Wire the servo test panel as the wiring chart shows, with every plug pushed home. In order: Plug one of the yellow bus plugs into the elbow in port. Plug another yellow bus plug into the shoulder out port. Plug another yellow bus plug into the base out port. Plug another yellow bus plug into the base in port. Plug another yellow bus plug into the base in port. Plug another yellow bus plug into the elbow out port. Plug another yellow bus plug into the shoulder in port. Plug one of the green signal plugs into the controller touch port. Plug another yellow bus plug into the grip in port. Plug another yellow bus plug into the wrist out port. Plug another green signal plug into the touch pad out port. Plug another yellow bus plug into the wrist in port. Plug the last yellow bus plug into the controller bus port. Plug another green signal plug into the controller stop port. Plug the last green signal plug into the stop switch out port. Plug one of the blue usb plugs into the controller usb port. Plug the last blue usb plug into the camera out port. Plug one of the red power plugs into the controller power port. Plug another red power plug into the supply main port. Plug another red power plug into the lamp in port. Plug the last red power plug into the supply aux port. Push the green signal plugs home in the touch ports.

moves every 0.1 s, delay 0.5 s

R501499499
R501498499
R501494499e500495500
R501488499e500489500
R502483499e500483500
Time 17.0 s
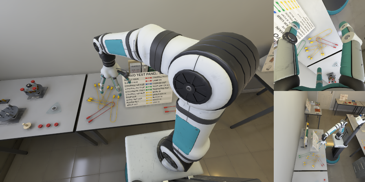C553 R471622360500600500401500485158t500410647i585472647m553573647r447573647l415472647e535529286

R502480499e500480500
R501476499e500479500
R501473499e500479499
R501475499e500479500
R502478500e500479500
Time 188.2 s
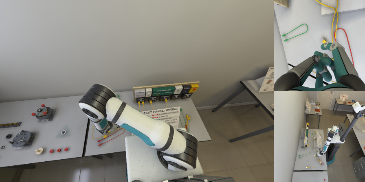C553 R457734339515588545425540447026t500532588i519494646m498491625r488517647l517505604e472581301

R501499499
R502499499500500500500
hold
hold
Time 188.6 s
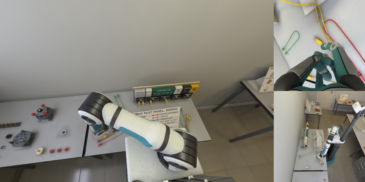C553 R454743336526589538411537473026t500532588i519494646m498491625r488517647l517505603e469590301

hold
R504505505501502500500
R508512510501504500500
R510520512500504500500
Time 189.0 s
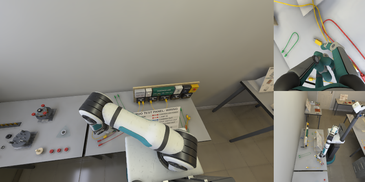C553 R455743337526589537410537475026t500532588i519494646m498491625r488517647l517505604e468590302

R508523511500503501500
R506520507
R503514502
R501507499500500500500
hold
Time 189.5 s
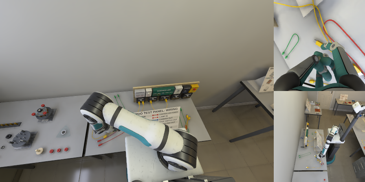C553 R456746339528589537410537478026t500532588i519494646m498491625r488517647l517505603e468593304

hold
hold
hold
Ri486504496r508489497
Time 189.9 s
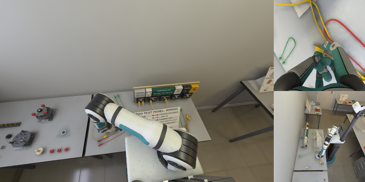C553 R458755342528589536409537481026t500532588i519494646m498491625r488517647l517505604e468601307

Ri483505492r510486492
Ri483505492r511485491
Ri481508487r513484487
Rr514486488
Ri483510487
